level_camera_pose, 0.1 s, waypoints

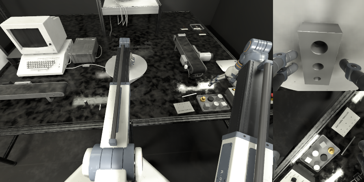R 471 526 460, 0 100 0, -76 0 65, 126, tips 0 -75 146, 12 74 147, -12 74 147. L -81 668 872, -3 93 36, -100 0 -8, 69, tips 0 44 146, 12 -42 147, -12 -42 147. Camera 1572, 0 76 65, 100 0 0
R618631365500600500424500565126t500500500i500500500m500500500 L480667468497593536400500492069t500500500i500500500m500500500

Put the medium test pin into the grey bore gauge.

L480662465497593535400500492070t500501500i500499500m500499500
